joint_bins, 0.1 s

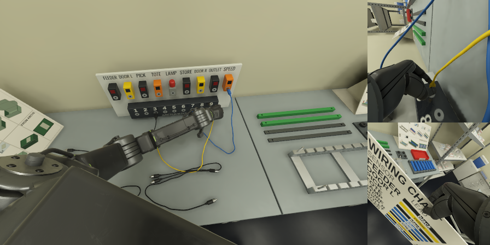R joints 41 113 -44 66 109 -71 -7, 288 -727 1273, -16 11 -98, 83 -52 -19, 0, tips 12 34 104, 17 44 105, 4 43 104, -11 41 102, -23 41 92. L joints 30 16 -47 74 1 -34 -23, 636 91 909, 64 36 -67, -50 87 0, 3, tips 13 -28 104, 14 -48 105, 5 -38 53, -9 -36 47, -18 -35 42. Torso joints 873. Base. Head 23 54. Camera 120 25 1533, 53 23 -81, 39 -92 0

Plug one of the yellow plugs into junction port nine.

128 128 128 128 128 128 128 0 128 128 128 128 128 128 128 128 128 128 128 128 128 128 128 129 128 128 125 129 129 128 0 128 128 128 128 128 128 128 128 128 128 128 128 128 128 128 128 128 128 128 128 128
